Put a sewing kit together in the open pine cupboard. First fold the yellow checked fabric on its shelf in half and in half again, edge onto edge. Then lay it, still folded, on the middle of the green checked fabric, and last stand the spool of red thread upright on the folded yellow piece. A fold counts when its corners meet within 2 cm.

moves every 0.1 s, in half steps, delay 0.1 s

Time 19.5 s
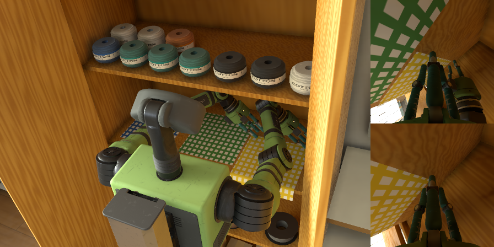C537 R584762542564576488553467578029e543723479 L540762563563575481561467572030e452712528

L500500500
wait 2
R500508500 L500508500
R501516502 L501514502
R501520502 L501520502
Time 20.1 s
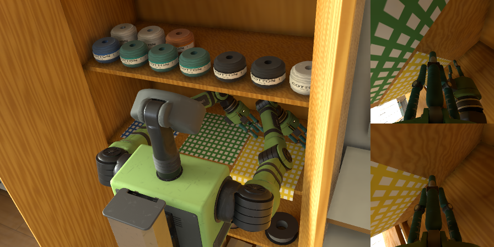C537 R584763542564576488553467578029e543723479 L540762563563576481561467572030e452712528

R502516504 L501516502
hold
L500508500
R501508502
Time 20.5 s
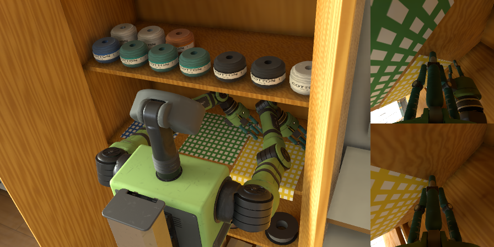C537 R584764542565575488553467578029e542723479 L540764563563575481561467572030e453713528

hold
hold
R501512502500500500471 L503512501500500500470
R501516502 L503516501
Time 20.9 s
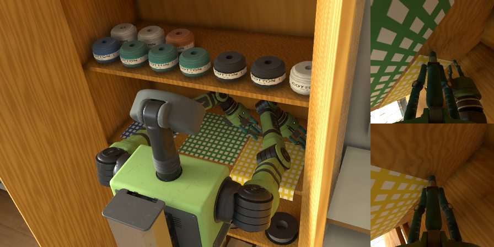C537 R584764542565575488553467578029e542723479 L540764563563575481561467572030e453713528

hold
R504508503 L501508502
hold
hold
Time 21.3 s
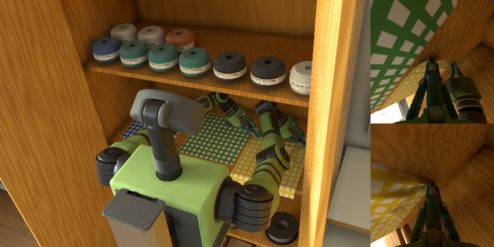C537 R584766542565575488553466578003e541723479 L540766563563575481561467572002e454714527

hold
hold
hold
hold
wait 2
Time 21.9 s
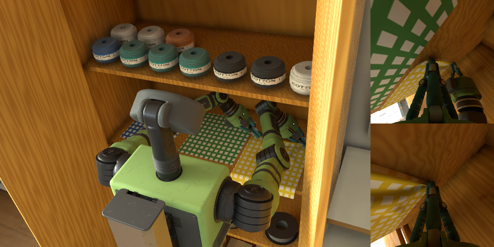C537 R584766542565575488553466578003e541723479 L540766563563575481561467572002e453714527

hold
hold
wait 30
R503498501504500500500 L500496504504500500500
R504490503510500497500 L501488506510500497500
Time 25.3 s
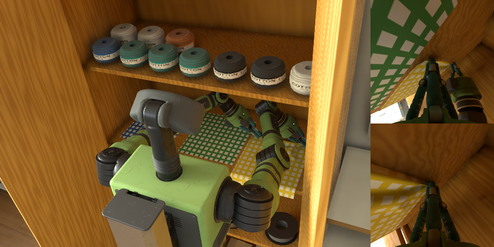C537 R584766542565575488553466578003e541723479 L540766563563575481561467572002e453714527

R506482503516500492500 L502480508519500493500
R505474504521500489500 L502474508521500489500
R504474503525502487500 L501474506525500487500
R503478505525502487500 L501478506524500485500
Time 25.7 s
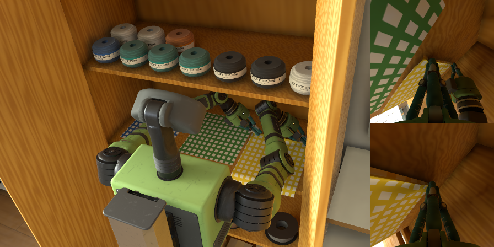C537 R584763543568574495551458575003e545728476 L541763565566574488560458568002e447714530

R505484504523500488500 L503484505520500487500
R503488505520500490500 L503488505517500489500
R504490503514500493500 L502490504514500493500
R502494504511500494500 L501492502511500494500
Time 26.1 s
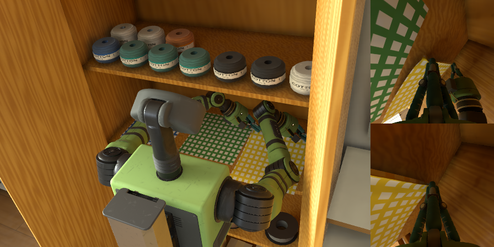C537 R585759544573568505548444568003e547733472 L541760566571570497556445562002e440714532

R501496502 L500496500507500496500
hold
hold
hold
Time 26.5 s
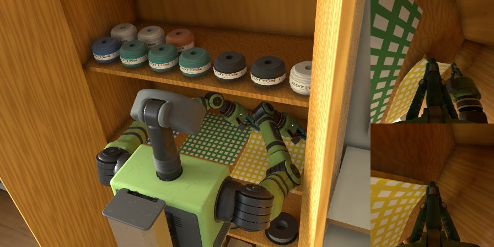C537 R585758544574566508547440565003e548734471 L541758566573568501555440559002e438714533

hold
hold
hold
hold
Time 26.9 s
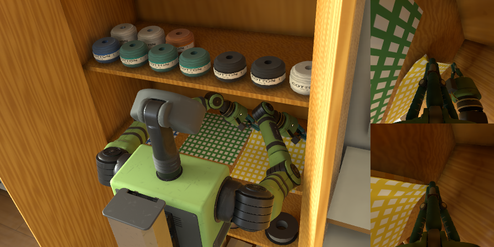C537 R585759544574566508547440565003e548734471 L541759566573568501554440559002e438714533

hold
hold
hold
hold
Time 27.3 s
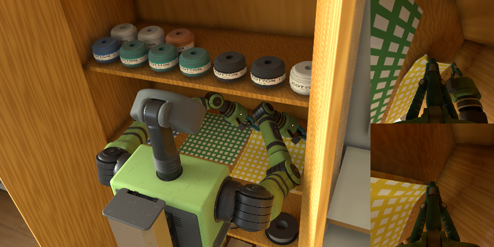C537 R585759544574566508547440565003e548734471 L541759566573568501554440559002e438714533

Re485514501
Re472520503
Re462524504
Re460520505
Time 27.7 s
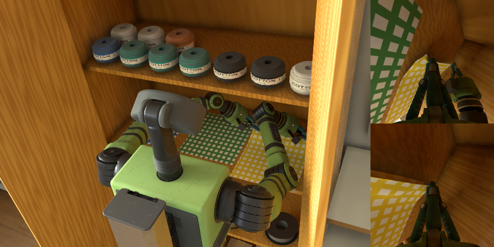C537 R585759544574567508547440565003e546736471 L541759566573568501555440559002e438715533

hold
hold
hold
hold
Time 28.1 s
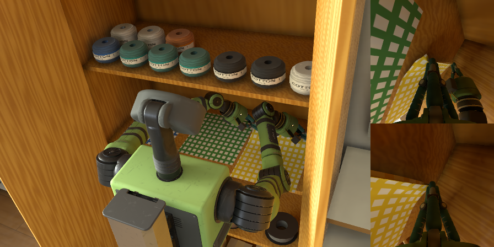C537 R585759544574566508547440565003e541738472 L541759566573568501554440559002e438715533

hold
hold
hold
hold
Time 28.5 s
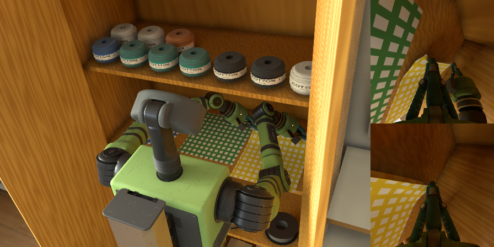C537 R585758544574566508547440565003e541738472 L541758566573568501554440559002e438715533

hold
R494488489507502496500e494520488 L494490489508500498500
R488476477516502492500e497538472 L488478477517502493500
R479462459528504488500 L478462462526502489500
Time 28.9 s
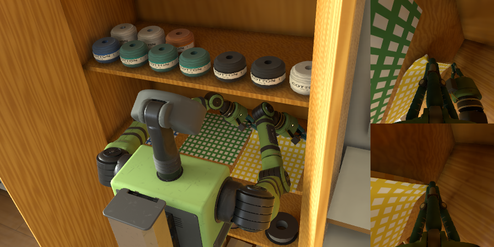C537 R585758543575566509546438563003e541739471 L541758565574568503554439557002e437715533

R473452449533506485500 L470454448533504485500
R469450437536508483500 L467450436536504483500
R465450433538508482500e488558443 L465448428536506483500
R461452426539510484500e461564442 L463452420536508483500
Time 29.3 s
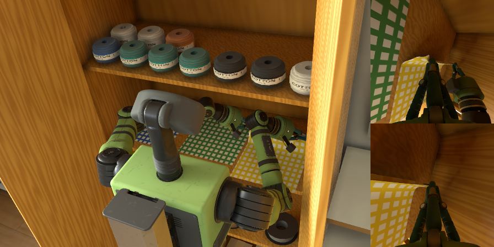C537 R580749534581556520542423547003e541749463 L536750556579559515549424542002e424711535

R457456418539510489500e429566442 L459458413537508485500
R456474410540512490500e404568433 L456476410538508487500
R456494408538514491500e407564422 L455492413536506488500
R464512422530512493500e433550424 L464508426531506491500
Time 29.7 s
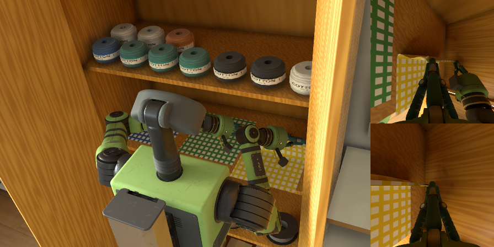C537 R572743519585544528538411525003e531761452 L528743540585548523544413521002e411714534

R473520444522510495500 L474518446523504492500
R479524459519506497500 L482524457518504495500e481552476
R481528465517506498500 L485526463513504495500e481590456
R481526465517504498500 L484524461513504495500e482630426
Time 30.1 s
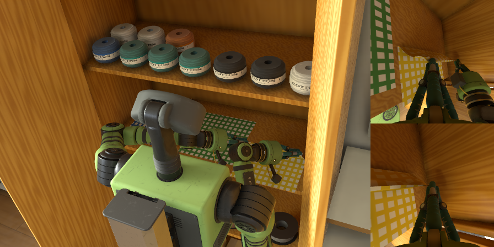C537 R567746509588538529537407509003e522768439 L523746530587540527540409507002e405723530

R481524465515504499500 L483524464515502494500e487652396
R485520472512504498500 L483522475514500497500e491630396
R492512484 L487514489e497578429
R497506495
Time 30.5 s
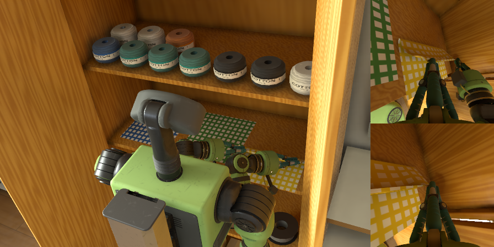C537 R564750503589534530536407499003e520771429 L520750524589536529538408498002e403746515

L500502500
hold
hold
hold
hold
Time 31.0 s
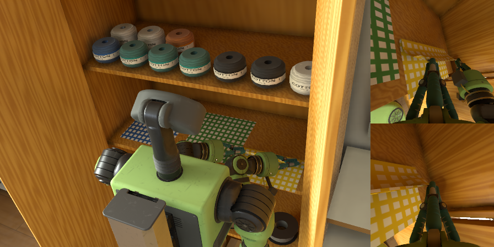C537 R564751502589534530536407499003e520771428 L520751524589536530538408498002e403751511

hold
hold
hold
hold
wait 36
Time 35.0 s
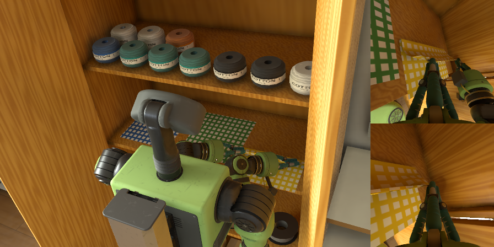C537 R564751502589534530536407499003e520771428 L520751524589536529538408498002e403750511

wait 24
L499500498502500499500e502510490
R497506495508500498500 L498504492507500496500e507552440
R494512488515500494500 L496510484514500493500e516590379
R491518478525500492500 L490520476524500490500e523610319
R488522472532502488500 L484526474533498485500e517592304
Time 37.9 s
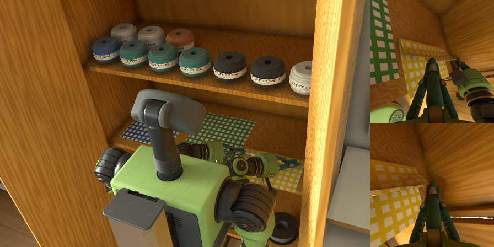C537 R563751502590532531535406495003e520772426 L520751523589533530536407495002e404758502

R487526471536502486500 L481530472537498485500e501560321
R485528472537502485500 L481530472539498484500e484528362
R485528472537500485500 L482528471539498484500e471506402
R485528472539500484500 L484528470537500485500e465496433
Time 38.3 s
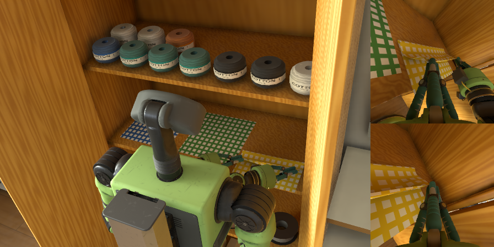C537 R561756497592518535527407476003e521773413 L517756518592518535528407475002e405770472

R485526472539500484500 L487526471536500483500e465492455
R486524473537500485500 L488524472536500483500e468492474
R488520477535500484500 L490522476534500482500e474492489
R490518480530500484500 L489518479530500484500
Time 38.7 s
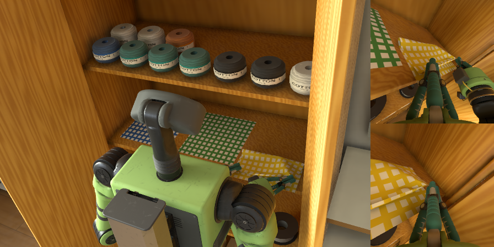C537 R559760491593500537519413454003e523772403 L515761512593501538519413454002e399769462

R493516483527500486500 L491514482527500486500
R494514485523500488500 L493512486523500488500
R494510489519500493500 L494508489518502491500e490496519
R496506493514500493500 L496506493512500494500e492496520
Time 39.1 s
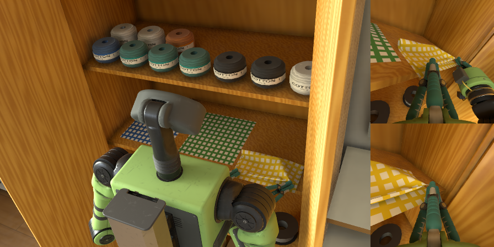C537 R557763488592485536511421440003e525772400 L513764509592486537512421439002e396768462

R498504496 L497504495507500496500e494498514
Le498500505
hold
hold
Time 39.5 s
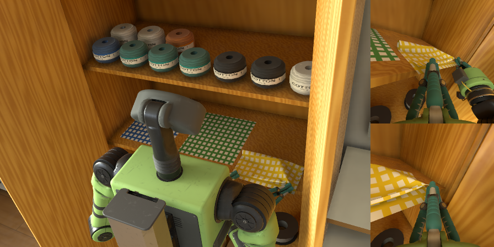C537 R556765487591480535509425435003e525772400 L512765508591481536510425435002e395768464

R500498500
hold
L501498502499500498500
L501492502495502494500
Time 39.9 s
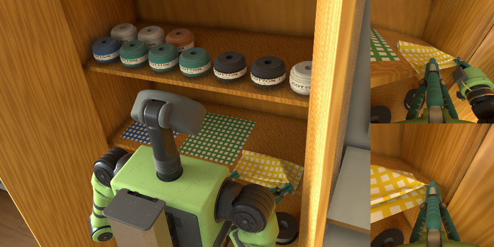C537 R556764487591480535509425435003e525772400 L512765508591481536510425435002e395768464

L505482504490504489500
L505474506483504484500
L507464510475506479500
L508456511471508475500
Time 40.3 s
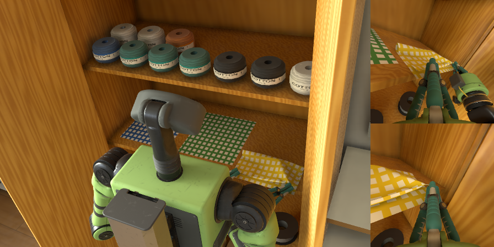C537 R556764487591480535509425435003e525772400 L513761509591477535503420441002e395768466

L509448513464510469500
L509442518459512465500e512498536
L508438520453516461500e513498543
L507434526448518457500e514496549
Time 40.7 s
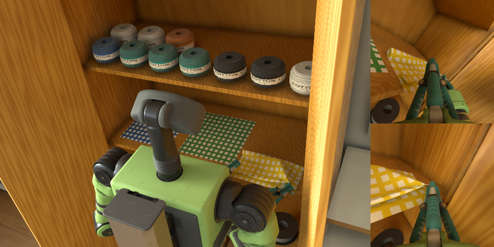C537 R556764487591480535509425435003e525772400 L515752511587467536483410461002e397768470

L507434526443522455500e518496547
L506432529437524454500e519494549
L507432530433526454500e521492552
L507436535428528452500e522490554
